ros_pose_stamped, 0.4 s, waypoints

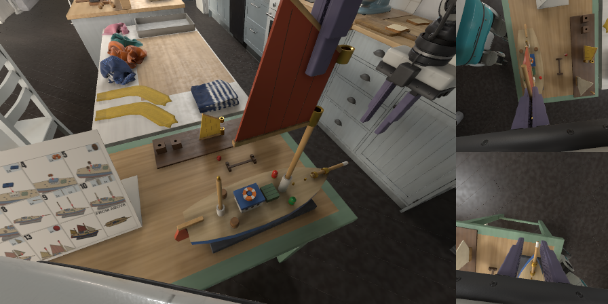R 573 -304 239, 1 1 -100, -85 -52 -1, 36. L 394 -55 462, -1 2 -100, 85 52 0, 3. Base. Head 9 51. Camera 145 12 572, 62 10 -77, 16 -99 0
right_pose: {position: {x: 0.5727, y: -0.3035, z: 0.2385}, orientation: {x: -0.872, y: 0.490, z: -0.001, w: 0.005}}
right_gripper: {position: 0.0358}
left_pose: {position: {x: 0.3939, y: -0.0552, z: 0.4620}, orientation: {x: -0.490, y: -0.872, z: -0.007, w: 0.008}}
left_gripper: {position: 0.0031}
base: {forward: 0.0000, left: 0.0000, turn_left: 0.000}
head: {pan: 0.164, tilt: 0.885}

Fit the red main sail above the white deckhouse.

left_pose: {position: {x: 0.3930, y: -0.0559, z: 0.4560}, orientation: {x: -0.484, y: -0.875, z: -0.008, w: 0.010}}
left_gripper: {position: 0.0007}
base: {forward: -0.0004, left: 0.0000, turn_left: 0.000}
